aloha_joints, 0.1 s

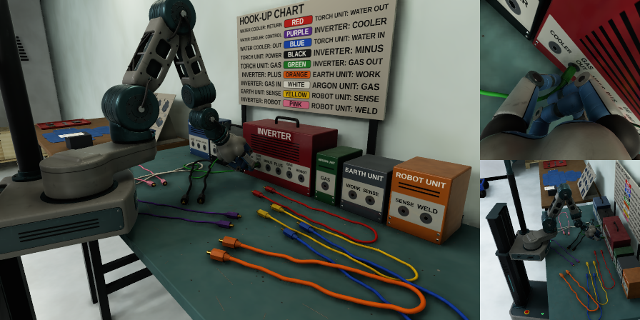R joints -37 18 25 146 2 -33 92, 572 215 56, 64 18 -74, 28 -96 0, 2, tips 0 -10 158, -14 0 124, 0 11 156, 24 0 96. Torso joints 593. Base. Camera 138 -742 391, 37 88 -28, 92 -39 -2
[-0.641, 0.322, 0.432, 2.554, 0.030, -0.575, 1.613, 0.01, 0.000, -0.010, 0.158, -0.014, 0.000, 0.124, 0.000, 0.011, 0.156, 0.024, 0.000, 0.096, 0.593, 0.000, 0.000, 0.000]

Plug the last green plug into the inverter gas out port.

[-0.635, 0.319, 0.442, 2.529, 0.030, -0.568, 1.610, 0.00, 0.000, -0.009, 0.157, -0.015, 0.000, 0.122, 0.000, 0.001, 0.150, 0.023, 0.000, 0.098, 0.593, 0.000, 0.000, 0.000]
